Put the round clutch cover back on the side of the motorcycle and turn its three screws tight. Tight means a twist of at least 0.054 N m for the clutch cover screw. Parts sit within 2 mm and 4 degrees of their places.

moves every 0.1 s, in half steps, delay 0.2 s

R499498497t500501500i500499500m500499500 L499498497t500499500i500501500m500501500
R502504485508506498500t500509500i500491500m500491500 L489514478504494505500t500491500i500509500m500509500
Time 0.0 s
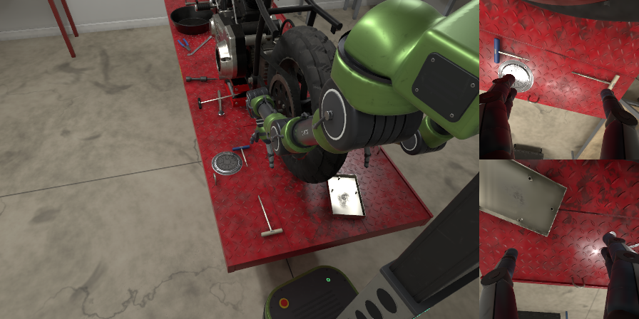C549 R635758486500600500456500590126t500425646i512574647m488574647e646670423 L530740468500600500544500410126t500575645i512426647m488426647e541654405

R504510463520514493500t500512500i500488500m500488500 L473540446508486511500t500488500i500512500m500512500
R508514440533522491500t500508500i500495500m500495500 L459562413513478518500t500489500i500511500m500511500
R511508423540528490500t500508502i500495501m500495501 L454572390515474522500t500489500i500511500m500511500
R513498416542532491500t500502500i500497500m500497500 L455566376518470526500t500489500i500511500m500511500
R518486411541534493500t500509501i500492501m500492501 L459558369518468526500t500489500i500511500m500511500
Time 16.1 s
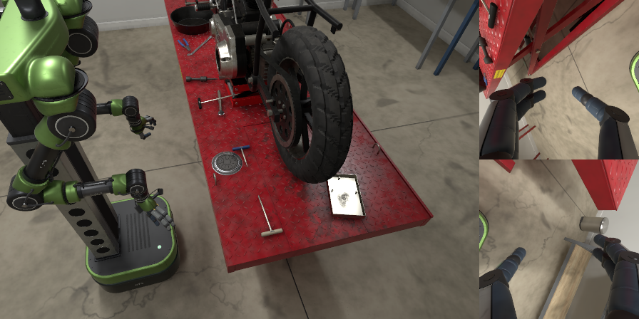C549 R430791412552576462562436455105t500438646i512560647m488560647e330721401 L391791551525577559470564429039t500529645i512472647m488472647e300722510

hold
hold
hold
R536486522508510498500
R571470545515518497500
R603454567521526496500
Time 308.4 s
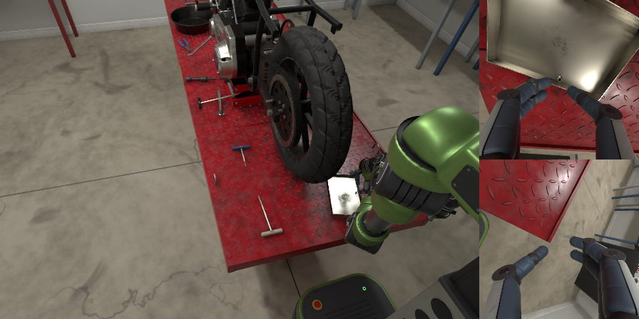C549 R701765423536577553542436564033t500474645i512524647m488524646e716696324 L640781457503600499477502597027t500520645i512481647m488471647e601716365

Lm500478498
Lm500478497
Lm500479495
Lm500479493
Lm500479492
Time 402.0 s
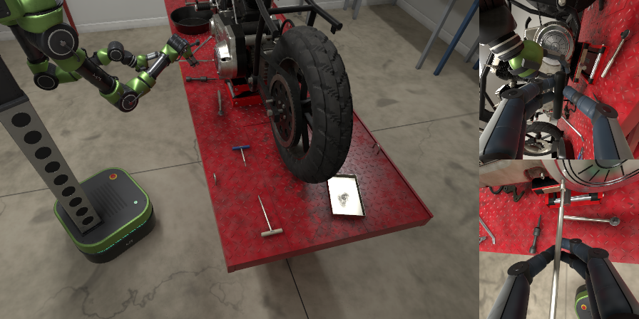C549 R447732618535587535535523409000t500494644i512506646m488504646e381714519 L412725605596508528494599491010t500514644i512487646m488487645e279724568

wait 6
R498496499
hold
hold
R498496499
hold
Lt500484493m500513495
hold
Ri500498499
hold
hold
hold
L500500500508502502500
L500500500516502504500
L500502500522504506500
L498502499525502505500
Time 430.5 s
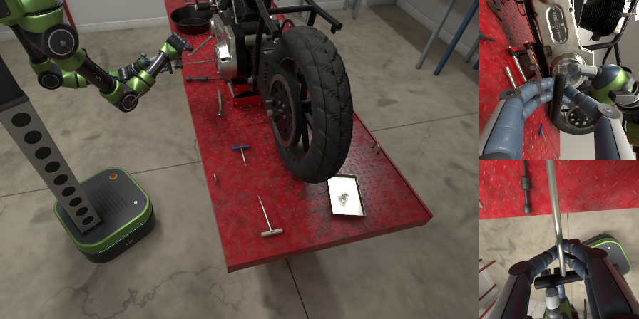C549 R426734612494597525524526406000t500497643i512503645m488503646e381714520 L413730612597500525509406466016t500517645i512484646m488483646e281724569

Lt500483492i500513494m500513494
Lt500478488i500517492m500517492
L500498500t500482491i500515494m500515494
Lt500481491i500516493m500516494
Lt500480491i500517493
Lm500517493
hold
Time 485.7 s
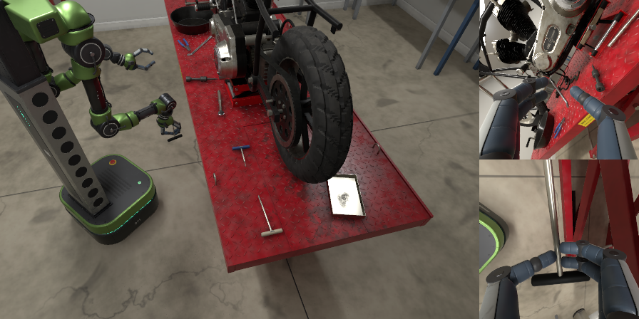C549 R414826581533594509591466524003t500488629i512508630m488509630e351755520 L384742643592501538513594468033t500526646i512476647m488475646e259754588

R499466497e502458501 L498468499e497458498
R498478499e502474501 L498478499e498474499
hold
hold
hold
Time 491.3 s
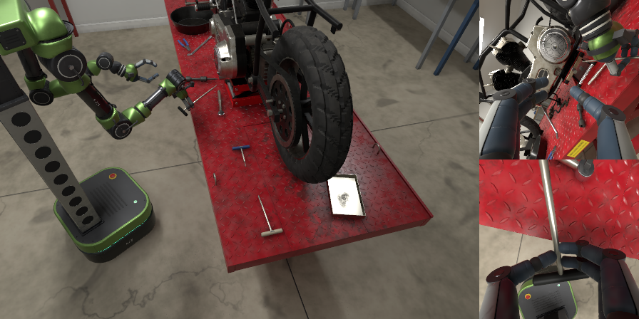C549 R440779585531595503550487415003t500488629i512508630m488509631e372741508 L397734601597501525508594467033t500526646i512476647m488475646e265744564

R515500580513534514500
R528508580511532513500
R545516580510530510500
R559524574509526509500
R569528566507524504500
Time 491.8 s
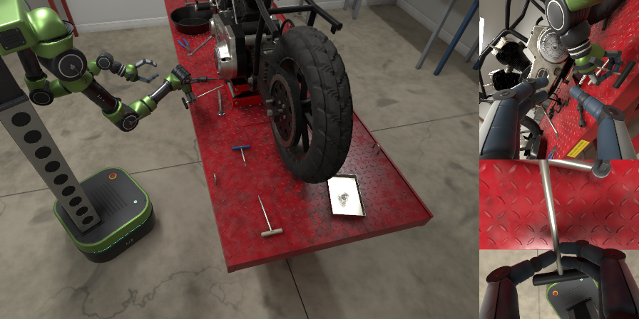C549 R443780598523597504533496406003t500488629i512508630m488509631e377738515 L397734601597501525508594467033t500526646i512476647m488475646e265744564

R580534554504520500500i500496498m500495497
R582536541502516497500
R564528524
R539516513502504497500
hold
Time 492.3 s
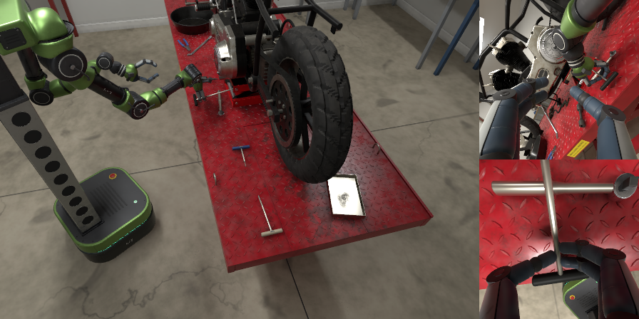C549 R456786610521598503519499402003t500488629i512508630m488509631e388730526 L397734601597501525508594467033t500526646i512476647m488475646e265744564

hold
hold
hold
hold
R501506498496502500500
R503512499490502501500
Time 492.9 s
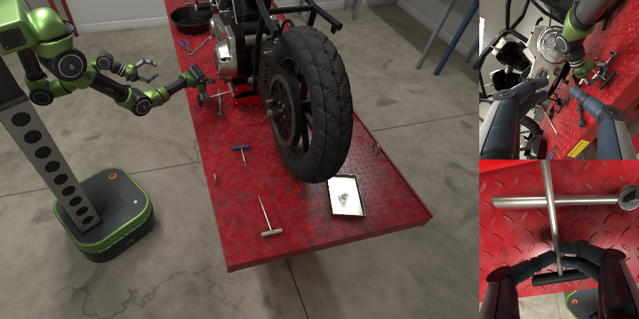C549 R460788611522597504518500402003t500488629i512508630m488509631e391728529 L397734601597501525508594467033t500526646i512476647m488475646e265744564

R503518499487504502500
R504518500487504502500
R503518499490502501500
R503512499
R501510498
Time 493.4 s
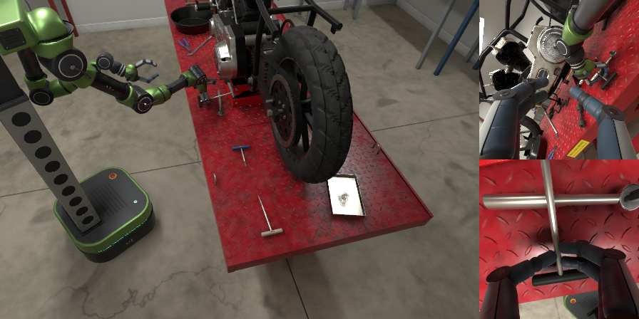C549 R461791611521598498516494401003t500488629i512508630m488509631e394725532 L397734601597501525508594467033t500526646i512476647m488475646e265744564

R501506498
hold
hold
R498498499
hold
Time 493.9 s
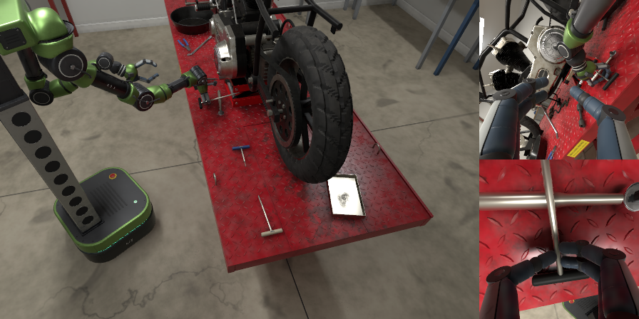C549 R461793611521598496516492402003t500488629i512508630m488509631e394724533 L397734601597501525508594467033t500526646i512476647m488475646e265744564

hold
hold
hold
R497496498
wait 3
Rt500504498i500497498m500496497
Rt500501499i500499499m500499499
Rt500499500i500501500m500501500
Rt500498500i500502500m500502500
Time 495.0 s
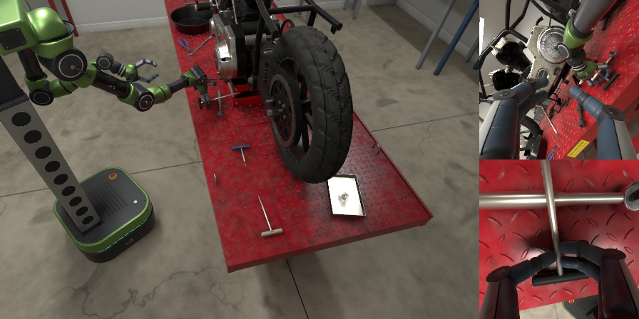C549 R461793611521598496516492402003t500488629i512508630m488509631e394724533 L397734601597501525508594467033t500526646i512476647m488475646e265744564

Rt500497500i500503500m500503500
Rt500496500i500505500m500505500
Rt500488500i500513500m500513500
Rt500490500i500513500m500513500
hold
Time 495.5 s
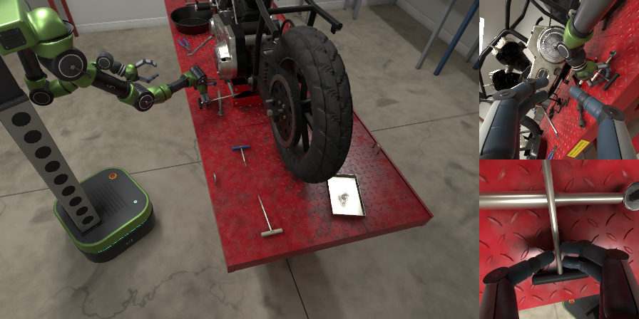C549 R461793611521598496516492402012t500484629i512513631m488513631e394724533 L397734601597501525508594467033t500526646i512476647m488475646e265744564

hold
hold
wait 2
R499492497
R499482497
R497464496
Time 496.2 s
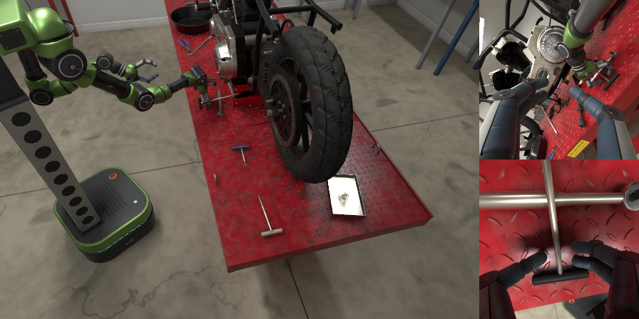C549 R461793611521598496516492402033t500475629i512524631m488525631e394724533 L397734601597501525508594467033t500526646i512476647m488475646e265744564

R497450498
R497456498
R498470499
hold
hold
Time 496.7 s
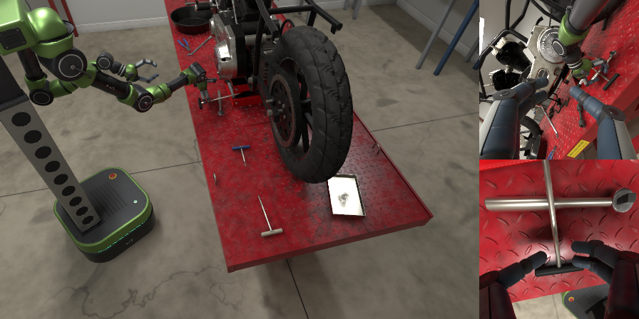C549 R461787611521598496516492402033t500475629i512524631m488525631e393725532 L397734601597501525508594467033t500526646i512476647m488475646e265744564

hold
hold
Rt500497503i500502502m500502502
Rt500487511i500512510m500512510
Rt500469517i500530516m500530516
Rt500459513i500537513m500537513
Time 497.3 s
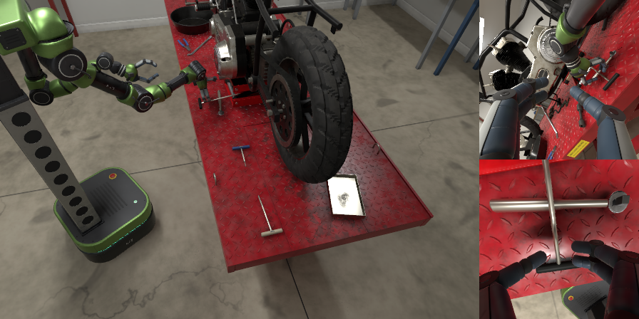C549 R461785611521598496516492402036t500473631i512526632m488526632e393725532 L397734601597501525508594467033t500526646i512476647m488475646e265744564

Rt500466505i500532506m500531506
Rt500481500m500517501
Rt500492499i500511499m500511499
hold
hold
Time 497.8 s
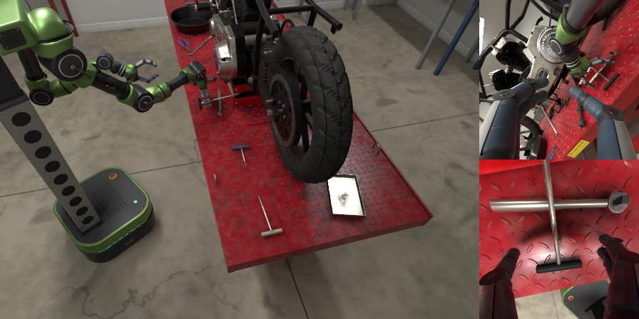C549 R461785611521598496516492402126t500426646i512571647m488571647e393725532 L397734601597501525508594467033t500526646i512476647m488475646e265744564

R497500498502500501500t500508500i500491500m500491500
R497500498504500500500t500512500i500488500m500488500
R495500497506498501500t500511500i500489500m500489500
R497500498507498499500t500510499i500490499m500490499
R496500500506498501500t500510500i500489500m500489500
R496500500506498501500t500511500i500489500m500489500
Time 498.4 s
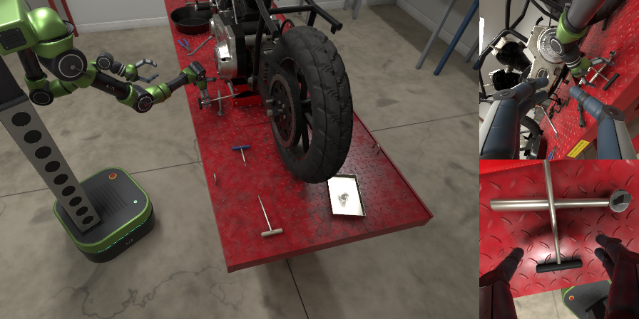C549 R460786611521598497516494402109t500436646i512562647m488562647e393725531 L397734601597501525508594467033t500526646i512476647m488475646e265744564

R494500499506498501500t500511500i500488500m500488500
R494502499507498499500t500511500i500488500m500488500
R494508499t500511500i500488500m500488500
R497516498504498500500t500511500i500488500m500488500
R498520499t500511500i500488500m500488500
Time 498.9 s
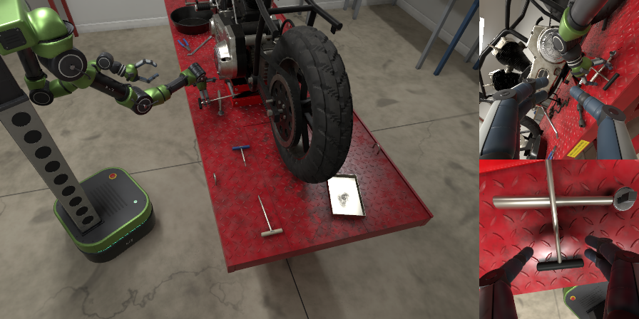C549 R460786611520598502518498402076t500452646i512545647m488545647e392727530 L397734601597501525508594467033t500526646i512476647m488475646e265744564

R499522497t500512500i500488500m500488500
R500520500t500512500i500488500m500488500
R498516499t500506500i500497500m500497500
Rt500509497i500493498m500493498
R498504499t500504500i500496500m500496500
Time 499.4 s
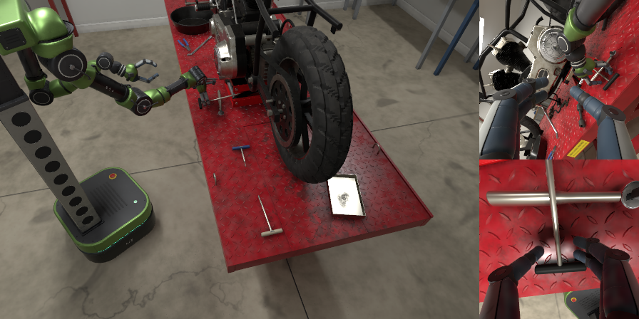C549 R459790611520598504519500402041t500470646i512528647m488528647e392727529 L397734601597501525508594467033t500526646i512476647m488475646e265744564

Rt500508498i500494499m500494499
Rt500517494i500487496m500487496
Rt500503500i500498500m500498500
Rt500495502i500503501m500503501
Rt500491504
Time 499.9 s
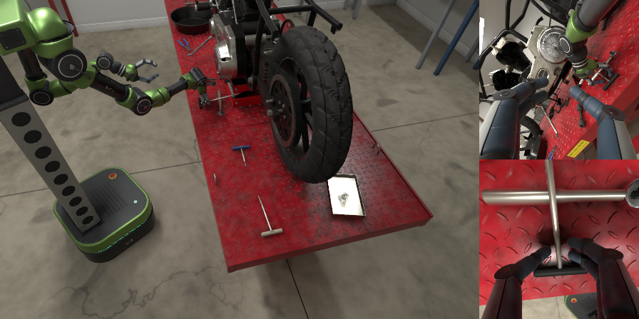C549 R459791611520598504519500402013t500486642i512516644m488516644e392727529 L397734601597501525508594467033t500526646i512476647m488475646e265744564

Ri500503501m500503501
hold
hold
Rt500506500i500496501m500496501
R501498498i500496500m500496500
Rt500506500i500495500m500495500
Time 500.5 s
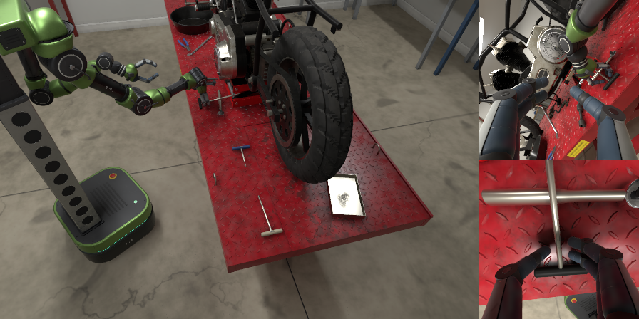C549 R460791611520598504519500402026t500478646i512521646m488521646e392727529 L397734601597501525508594467033t500526646i512476647m488475646e265744564

Rt500506500i500494500m500495500
Rt500506500m500495500
Rt500506500i500495500m500495500
Ri500494500m500495500
Rt500500499i500494500m500495500
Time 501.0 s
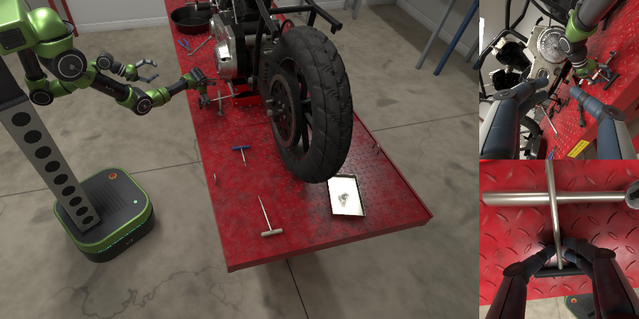C549 R460791611520598504519500402009t500488646i512514647m488514647e392727529 L397734601597501525508594467033t500526646i512476647m488475646e265744564

Rt500502499i500499499m500499499
Rt500507497i500497498m500497498
Rt500512496i500495497m500495498
Rt500512495i500492497m500493498
Rm500492497
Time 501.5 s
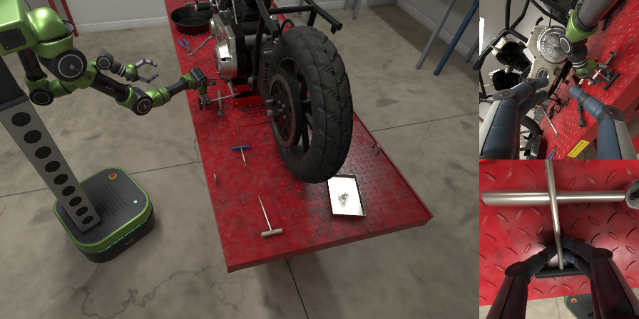C549 R460791611520598504519500402004t500490645i512511647m488511646e392727529 L397734601597501525508594467033t500526646i512476647m488475646e265744564

hold
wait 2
R498490499
R497482501
R498474499
R497472498
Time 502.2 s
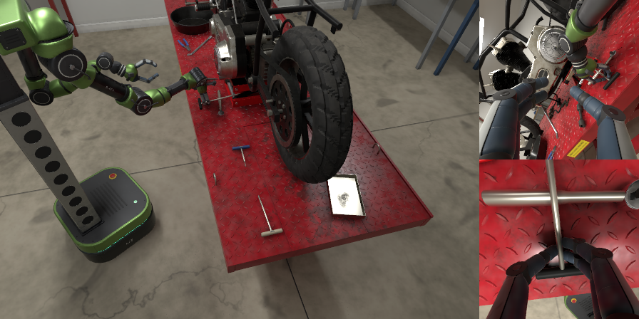C549 R460791611520598504519500402003t500491645i512511647m488511646e392727529 L397734601597501525508594467033t500526646i512476647m488475646e265744564

R498470499
R498470499
R498476499
hold
hold
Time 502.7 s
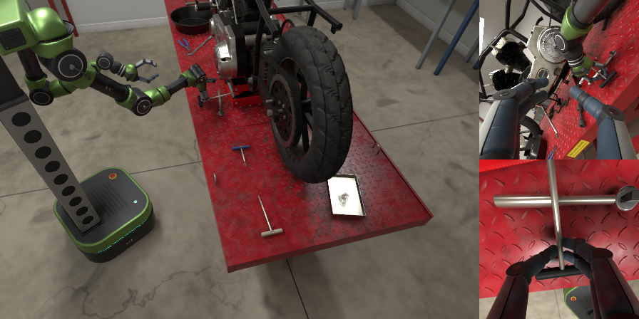C549 R460786611520598504519500402003t500492645i512511647m488511646e392727529 L397734601597501525508594467033t500526646i512476647m488475646e265744564

Rt500509496i500491496
hold
hold
R488484498499502502500 L514528499507502499500
R475472495500502504500 L531558499514502499500
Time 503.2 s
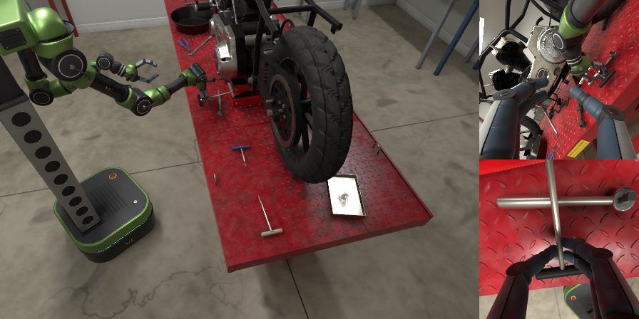C549 R460785611520598504519500402002t500491645i512511646m488511646e392727529 L397734601597501525508594467033t500526646i512476647m488475646e265744564

R463460493498504508500 L547584499522502498500
R458456493498504508500 L552594497524502498500
R457456492497504510500 L554598494524504498500
R458458493498502508500 L555600492524504498500
R469468494499502506500 L554600494526504499500
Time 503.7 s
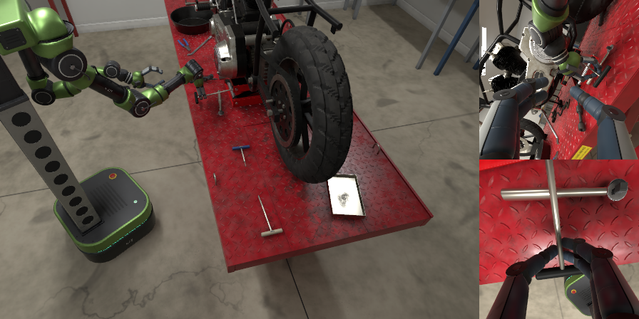C549 R455779610517599503517500401002t500491645i512511646m488511646e390729528 L404746601597497524509597477033t500526646i512476647m488475646e267744565

L554600494526504499500
L556598495526504499500
R496496500 L558594494524504498500
L565582498522504498500
L576566504516502500500
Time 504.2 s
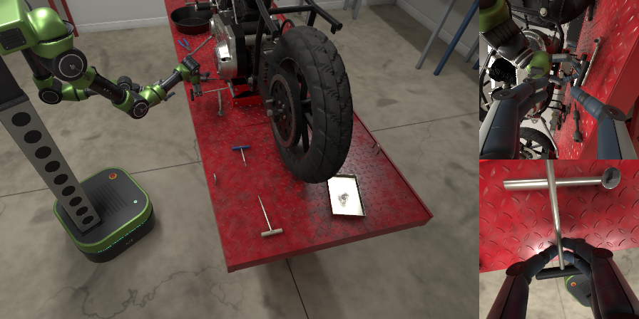C549 R450775609514599502516500401002t500491645i512511646m488511646e388730527 L415765600598492520510599493033t500526646i512476647m488475646e275745568

L589546509
L594530512504500500500
L572516511
L543506506
hold
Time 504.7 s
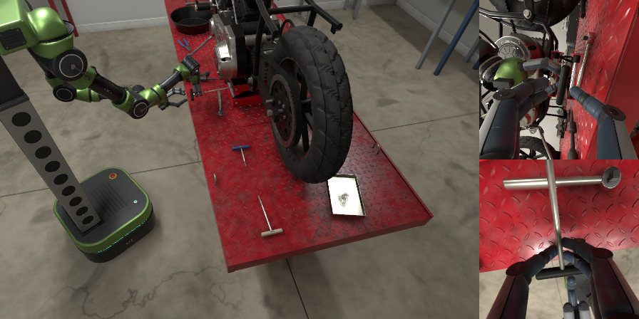C549 R450775609513599502516499401002t500491645i512511646m488511646e388730527 L432777602598489518511599502033t500526646i512476647m488475646e295743572

hold
hold
hold
hold
L507500499503498499500t500498499i500501499
L516500500505496498500t500492498i500506499m500505499
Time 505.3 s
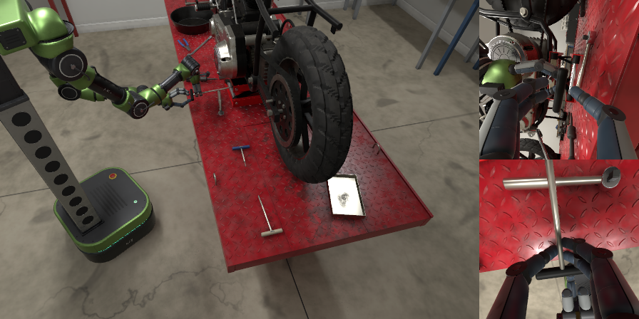C549 R450775609513599502516500401002t500491645i512511646m488511646e388730527 L435777602598489518510599502033t500526646i512476647m488475646e297743573

L523502499509496496500t500497500i500503500m500503500
L525502500511496497500t500495498i500504499m500504499
L519500499t500487495i500510497m500510497
Lt500502501i500499501m500500501
hold
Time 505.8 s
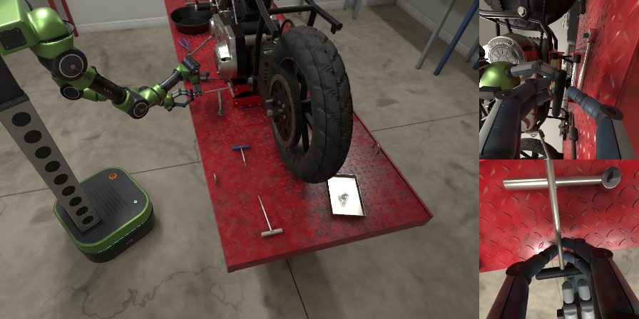C549 R450775609513599502516500401002t500491645i512511646m488511646e388730527 L438777603597487520512599507022t500519644i512480646m488479646e301741573

Lt500509503i500494502m500496502
Lt500504501i500498500
Lt500501500
hold
hold
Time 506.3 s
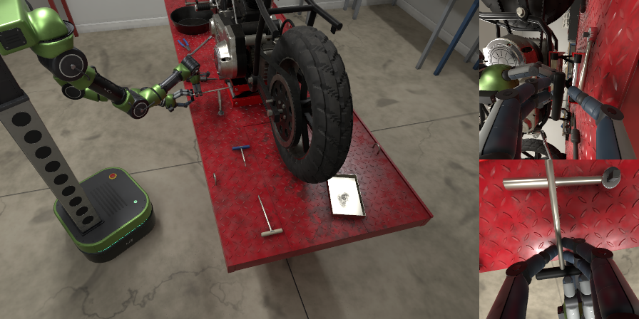C549 R450775609513599502516500401002t500491645i512511646m488511646e388730527 L439778602597487520512599508026t500523645i512479647m488479647e302741573

L500498500
L502498501
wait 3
L498498499
hold
Rm500491496
hold
hold
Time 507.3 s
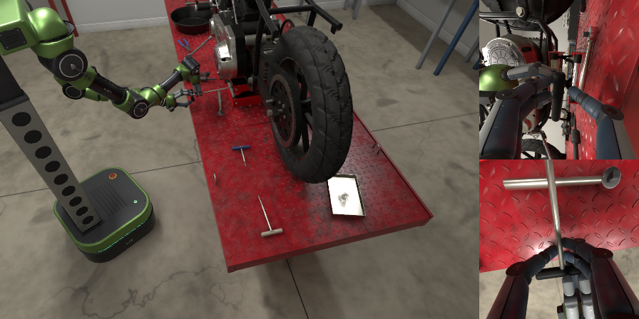C549 R450775609513599502516500401002t500491645i512511646m488511646e388730527 L440777603597487520512599508026t500523645i512479646m488479647e303741573

Lt500495500i500504500m500505500
hold
Li500504500m500505500
Lt500495500i500504500m500505500
Li500504500
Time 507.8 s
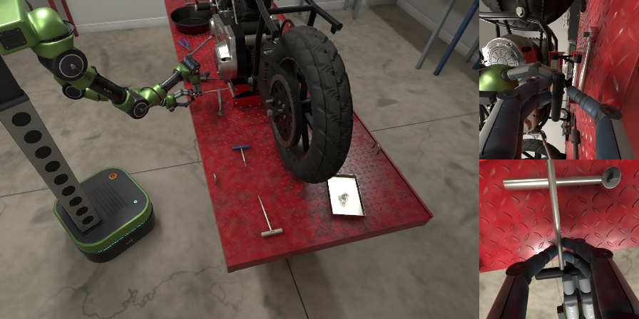C549 R450775609513599502516500401002t500491645i512511646m488511646e388730527 L440777603597487520512599508020t500519645i512482646m488482647e303741573

Lt500495498i500504499m500505498
Lt500487494i500510496m500511495
Lt500481490i500514494m500516493
Lt500483492m500514494
Lt500481491i500516494m500517493
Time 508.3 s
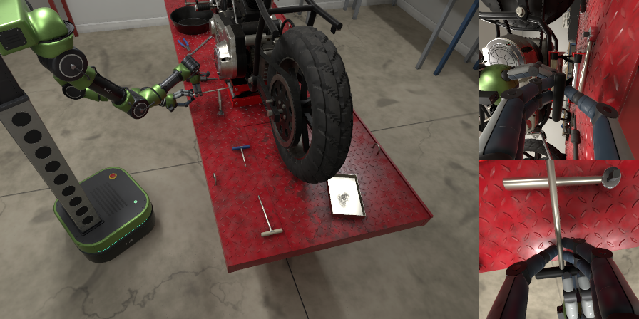C549 R450775609513599502516500401002t500491645i512510646m488511646e388730527 L440777603597487520512599508012t500515644i512485646m488486646e303741573

Lt500480490i500517493m500518492
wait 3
Rt500507497i500492497m500493497
R501498498t500506498i500493497
R499500497t500505499m500494498
R498502499i500494498m500495498
Rt500505498
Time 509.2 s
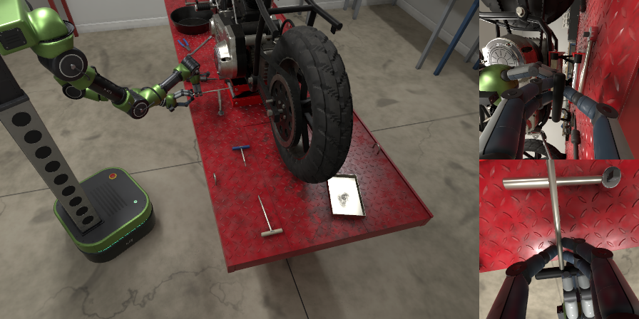C549 R450775609513599502516500401003t500491645i512511646m488511646e388730527 L440777603597487520512599508011t500514644i512486646m488486646e303741573

R498500499i500495498
Rm500496498
hold
hold
L497496498488502498500
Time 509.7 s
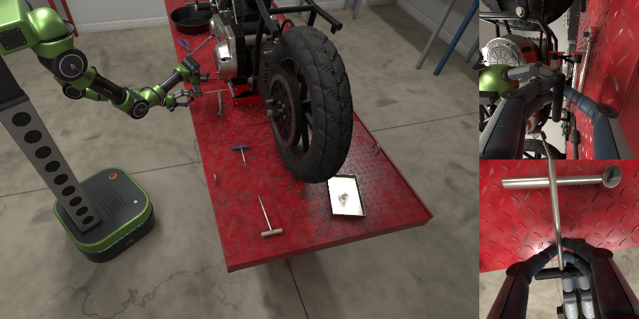C549 R450775609513599502516500401003t500491646i512511647m488511646e388730527 L440778603597487520512599508011t500514644i512486646m488486646e303741573

Rm500496499 L497494498475504495500
L497492498464506494500
R498500499 L497492498460506494500
R500500500 L497490498458508493500
L496490500457508492500
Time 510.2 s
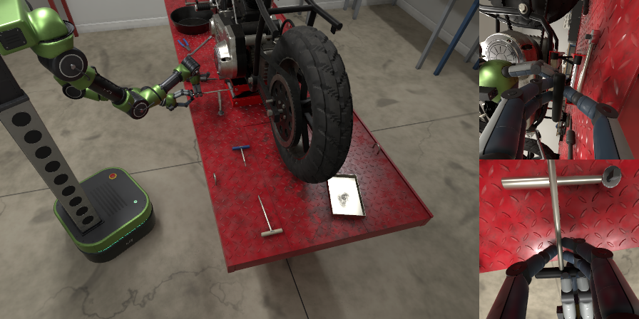C549 R450776609513599502516500401003t500491646i512511647m488511646e388730527 L440777603597487520513599498011t500514644i512486646m488486646e302741574

R500500500 L496490500457508492500
L496490500457508492500
R497500501 L496490500458508493500
R497500501 L495490502458508493500
Rt500503499 L496490503458508493500
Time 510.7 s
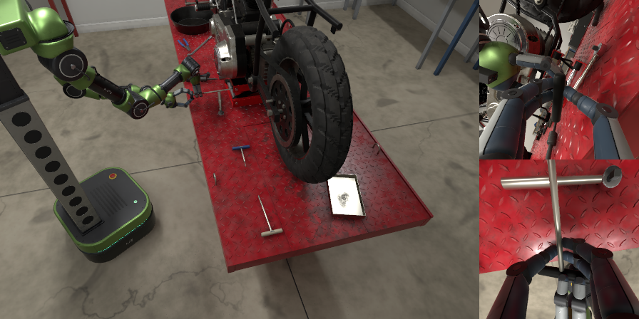C549 R450776609513599502516499401002t500492645i512510646m488510646e388730527 L439776603597488519517594470011t500514644i512486646m488486646e302741575

R497500501m500497499 L498492503458506493500
L498494503469504494500t500481491i500518492m500519492
L497496501
Ri500496499 L497496501492502498500
L498496499
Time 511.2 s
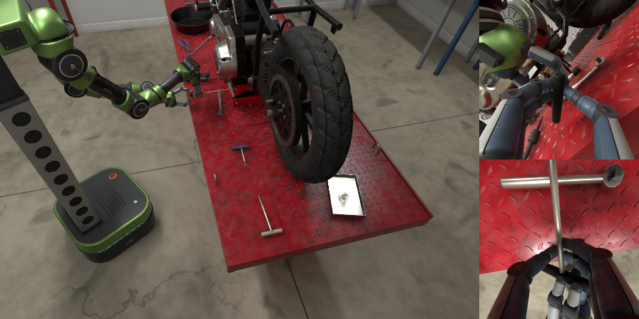C549 R450777609513599502516499401000t500493645i512509646m488509646e388730527 L439775603598488518520582446011t500514644i512486646m488486646e303741577

hold
Rt500502499
Rm500498499
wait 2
R504498500505498496500
R512500500509496491500t500501500m500499500
R519502499513492489500i500498499
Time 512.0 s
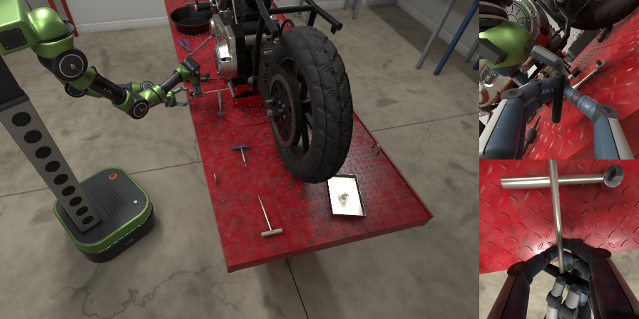C549 R450777609513599502516500401000t500494644i512508646m488508645e388730527 L439775603598488518520579443011t500514644i512486646m488486646e303741577

R523502499516492488500t500502500i500499500m500500501
R525502500517492486500
R523504499514492487500
R516502500510494490500m500499500
Ri500498500
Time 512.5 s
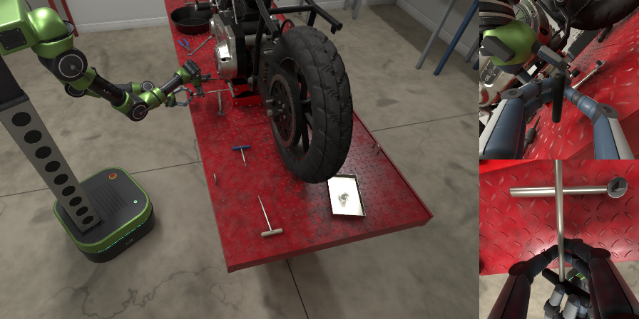C549 R454777610520597511520507402000t500496644i512507646m488508646e387732523 L439775603598488518520579443010t500514644i512486646m488486646e303741577

hold
Rt500501500
hold
hold
R498498499t500502499
Ri500498499
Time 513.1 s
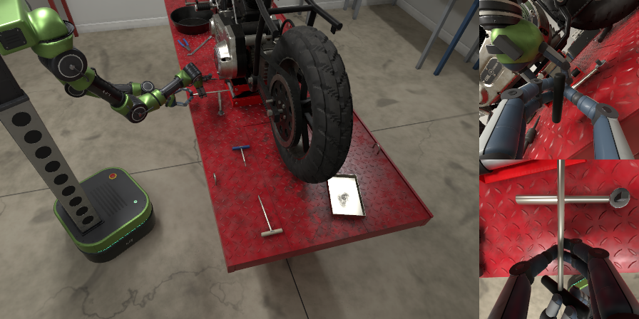C549 R456778610523596515523510403000t500496644i512506646m488507646e387732523 L439775603598488518520579443010t500514644i512486646m488486646e303741577

R498500499
Rm500499500
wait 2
R491494495504498497500 L478494490
R484490488507496495500 L458490481499498502500
R475488484511494492500 L439486473
R472484480514492492500 L434482470499496502500
R471484482515492490500 L431480468501496503500
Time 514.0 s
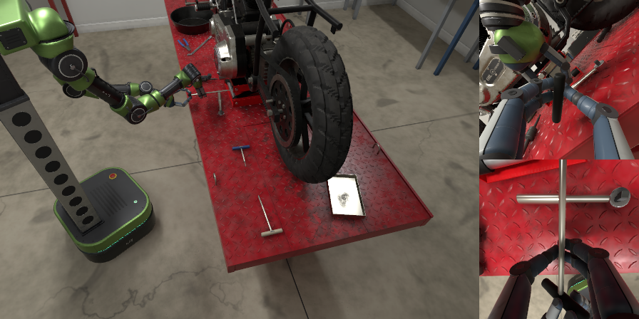C549 R455777609524596517524511404000t500496644i512506646m488507646e386733522 L436774602598489518520579442010t500514644i512486646m488486646e301742576

R473484483515492490500 L431482468500496504500
R473484483515492490500 L431482468
R473482483514494492500 L432482471499498502500
R473480483514494492500 L432480471499496502500
R476474482512494491500 L436474471498496503500
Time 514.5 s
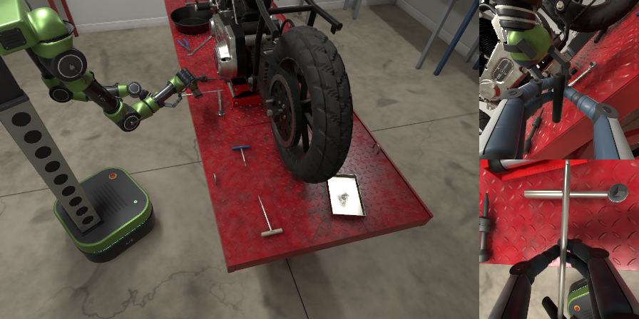C549 R450774606529592527530519406000t500496644i512506646m488507646e379738514 L423771596598492520519580443010t500514644i512486646m488486646e286744571

R481454476509494491500 L451448465494496506500
R490430469 L469418462493496508500
R498410462503498495500 L487390458491496511500
R502400460 L497376457490496513500
R504396456502500497500 L500370454489496512500
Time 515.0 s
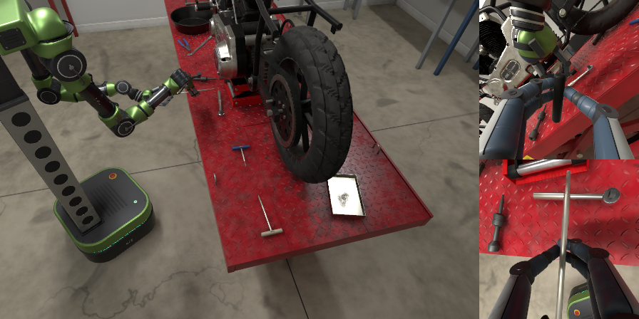C549 R447765601532588535534523409000t500496644i512506646m488507646e374741508 L414761589597497523517579440010t500514644i512486646m488486646e272745567

R505394455 L501368453489496512500
R505392455500500496500 L504370452489496512500t500482492i500519492
R507392458 L506372453487496511500
R514400462 L513380457485496510500
R519412467 L518392464484498507500
